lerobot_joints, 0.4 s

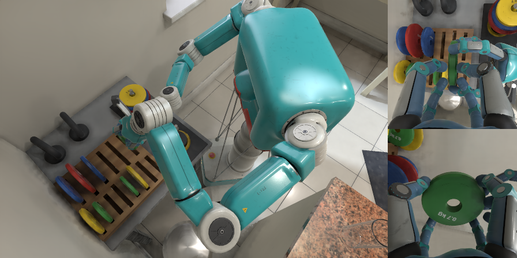R joints 53 11 -55 91 -25 -30 91, 547 142 977, 71 70 7, 21 -31 93, 86, tips 0 -50 123, 52 0 123, 0 50 123, -47 0 123. L joints 73 51 -40 108 -108 90 -25, 531 158 1029, 45 -26 -85, -6 -96 25, 24, tips 0 18 122, 19 0 122, 0 -20 123, -20 0 123. Torso joints 379. Base. Camera 382 499 1670, -7 -47 -88, -99 11 2
{"right_j1.pos": 53.2, "right_j2.pos": 10.8, "right_j3.pos": -55.1, "right_j4.pos": 90.9, "right_j5.pos": -24.9, "right_j6.pos": -30.4, "right_j7.pos": 90.5, "right_grip.pos": 68, "right_thumb_x.pos": 0.0, "right_thumb_y.pos": -49.6, "right_thumb_z.pos": 123.0, "right_index_x.pos": 52.0, "right_index_y.pos": 0.0, "right_index_z.pos": 123.1, "right_middle_x.pos": 0.0, "right_middle_y.pos": 49.6, "right_middle_z.pos": 123.3, "right_ring_x.pos": -47.1, "right_ring_y.pos": 0.0, "right_ring_z.pos": 123.1, "left_j1.pos": 73.2, "left_j2.pos": 50.8, "left_j3.pos": -39.9, "left_j4.pos": 107.8, "left_j5.pos": -108.0, "left_j6.pos": 90.5, "left_j7.pos": -24.9, "left_grip.pos": 19, "left_thumb_x.pos": 0.0, "left_thumb_y.pos": 18.1, "left_thumb_z.pos": 122.0, "left_index_x.pos": 19.4, "left_index_y.pos": 0.0, "left_index_z.pos": 122.5, "left_middle_x.pos": 0.0, "left_middle_y.pos": -19.7, "left_middle_z.pos": 122.6, "left_ring_x.pos": -19.7, "left_ring_y.pos": 0.0, "left_ring_z.pos": 123.3, "t1.pos": 379.3, "forward.pos": 0.0, "left.pos": 0.0, "turn_left.pos": 0.0}

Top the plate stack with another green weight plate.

{"right_j1.pos": 53.3, "right_j2.pos": 10.8, "right_j3.pos": -55.1, "right_j4.pos": 91.0, "right_j5.pos": -24.8, "right_j6.pos": -30.5, "right_j7.pos": 90.5, "right_grip.pos": 56, "right_thumb_x.pos": 0.0, "right_thumb_y.pos": -22.3, "right_thumb_z.pos": 117.5, "right_index_x.pos": 10.1, "right_index_y.pos": 0.0, "right_index_z.pos": 112.2, "right_middle_x.pos": 0.0, "right_middle_y.pos": 8.7, "right_middle_z.pos": 112.4, "right_ring_x.pos": -6.8, "right_ring_y.pos": 0.0, "right_ring_z.pos": 110.3, "left_j1.pos": 76.0, "left_j2.pos": 53.7, "left_j3.pos": -36.9, "left_j4.pos": 109.7, "left_j5.pos": -102.9, "left_j6.pos": 94.2, "left_j7.pos": -23.9, "left_grip.pos": 27, "left_thumb_x.pos": 0.0, "left_thumb_y.pos": 24.0, "left_thumb_z.pos": 123.2, "left_index_x.pos": 24.2, "left_index_y.pos": 0.0, "left_index_z.pos": 123.0, "left_middle_x.pos": 0.0, "left_middle_y.pos": -23.6, "left_middle_z.pos": 122.6, "left_ring_x.pos": -23.7, "left_ring_y.pos": 0.0, "left_ring_z.pos": 123.4, "t1.pos": 379.5, "forward.pos": 0.0, "left.pos": 0.0, "turn_left.pos": 0.0}
